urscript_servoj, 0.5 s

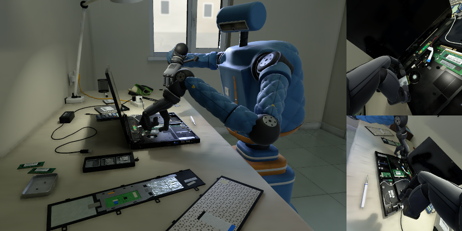R joints 102 36 -74 128 73 -75 43, 464 -36 140, 0 0 -100, 64 77 0, 0, tips 24 44 81, 23 47 124, 6 44 75, -13 40 67. L joints 55 49 -30 117 45 -89 35, 587 282 49, -1 0 -100, -100 10 1, 13, tips 17 -25 108, 26 -65 109, 6 -44 64, -13 -42 57. Torso joints 180. Camera 651 1072 350, -16 -94 -29, -99 16 0
servoj([1.7877, 0.6321, -1.2991, 2.2422, 1.2658, -1.3059, 0.7541]) # right
rq_move(255) # right
set_thumb([0.024, 0.044, 0.081]) # right
set_index([0.023, 0.047, 0.124]) # right
set_middle([0.006, 0.044, 0.075]) # right
set_ring([-0.013, 0.040, 0.067]) # right
servoj([0.9544, 0.8526, -0.5294, 2.0502, 0.7891, -1.5470, 0.6193]) # left
rq_move(221) # left
set_thumb([0.017, -0.025, 0.108]) # left
set_index([0.026, -0.065, 0.109]) # left
set_middle([0.006, -0.044, 0.064]) # left
set_ring([-0.013, -0.042, 0.057]) # left
set_torso([0.180])

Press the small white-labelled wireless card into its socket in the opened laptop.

set_thumb([0.023, 0.044, 0.081]) # right
set_index([0.024, 0.048, 0.124]) # right
set_middle([0.006, 0.043, 0.076]) # right
servoj([0.9292, 0.8629, -0.5349, 2.1225, 0.9739, -1.4517, 0.3718]) # left
rq_move(255) # left
set_thumb([0.018, -0.029, 0.106]) # left
set_index([0.026, -0.060, 0.107]) # left
set_ring([-0.013, -0.041, 0.057]) # left
